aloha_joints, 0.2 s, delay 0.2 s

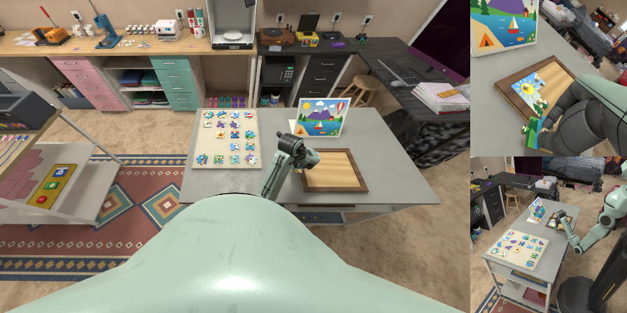R joints 29 12 120 -27 -103 34, 480 -322 81, 0 1 -100, 23 -97 -1, 0, tips 20 45 148, 22 70 149, 8 54 76, -14 52 67. Torso joints 587. Base. Head 0 57. Camera 99 -18 755, 54 1 -84, 0 -100 -1
[0.506, 0.213, 2.090, -0.476, -1.799, 0.600, 0.00, 0.020, 0.045, 0.148, 0.022, 0.070, 0.149, 0.008, 0.054, 0.076, -0.014, 0.052, 0.067, 0.587, 0.000, 0.000, 0.000, 0.000, 1.000]

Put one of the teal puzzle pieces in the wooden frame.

[0.567, 0.311, 1.928, -0.588, -1.831, 0.791, 0.00, 0.022, 0.056, 0.145, 0.023, 0.060, 0.146, 0.008, 0.054, 0.076, -0.014, 0.052, 0.067, 0.587, 0.000, 0.000, 0.000, -0.001, 1.000]
